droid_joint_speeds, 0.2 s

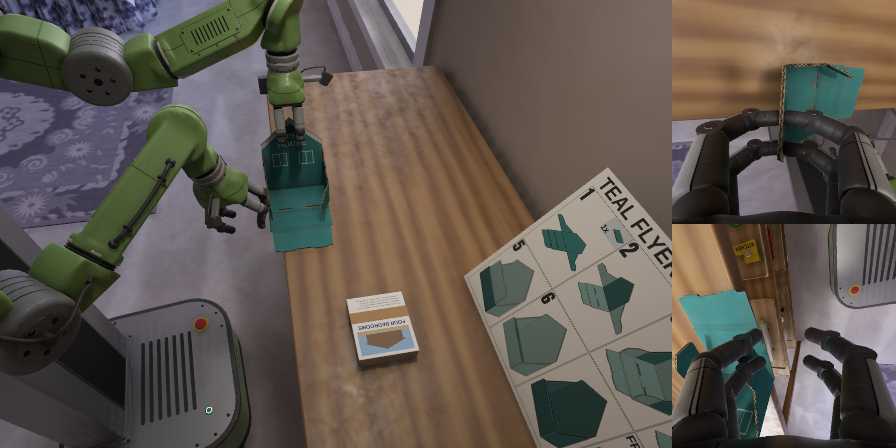R joints -47 -23 33 98 136 114 20, 352 46 782, 25 10 -96, -95 23 -23, 46, tips 18 -31 147, 18 31 146, -18 31 147, -18 -31 147. L joints 1 -20 72 56 135 141 -150, 476 163 862, -1 -16 -99, -13 -98 16, 0, tips 19 5 128, 18 -9 129, -18 -9 129, -18 6 127. Torso joints 694. Base. Camera 369 -500 1406, 19 60 -78, 96 -28 1

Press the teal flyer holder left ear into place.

[0.12, 0.07, 0.01, -0.08, 0.01, -0.02, -0.20, 0.64, 0.000, 0.000, 0.000, 0.000, 0.000, 0.000, 0.000, 0.000, 0.000, 0.000, 0.000, 0.000, 0.00, 0.00, 0.00, 0.00, 0.00, 0.00, 0.00, 1.00, 0.000, 0.000, 0.000, 0.000, 0.000, 0.000, 0.000, 0.000, 0.000, 0.000, 0.000, 0.000, 0.000, 0.000, 0.000, 0.00]
